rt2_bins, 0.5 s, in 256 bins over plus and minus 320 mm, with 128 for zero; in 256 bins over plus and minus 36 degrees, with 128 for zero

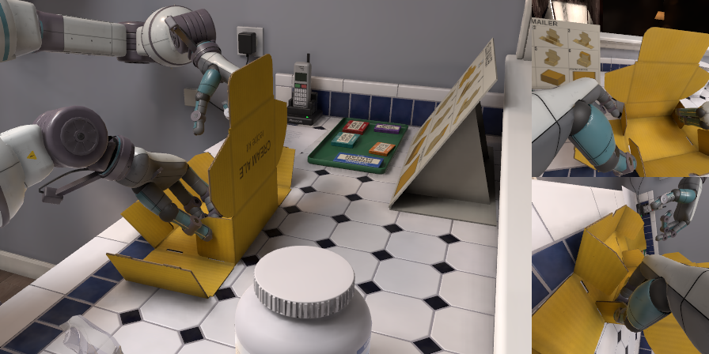R 744 46 57, 67 9 -73, -12 99 1, 0, tips 20 49 152, 29 66 154, 6 65 153. L 642 291 134, 13 -60 -79, -99 -16 -3, 52, tips 21 -8 153, 21 -108 155, 9 -54 92. Base. Camera 1149 -580 474, -39 82 -41, 90 43 0

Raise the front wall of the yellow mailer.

0 128 128 128 128 128 128 255 128 128 128 128 128 128 128 128 128 126 132 128 116 131 144 143 128 128 128 128 128 128 128 128 128 128 128 128
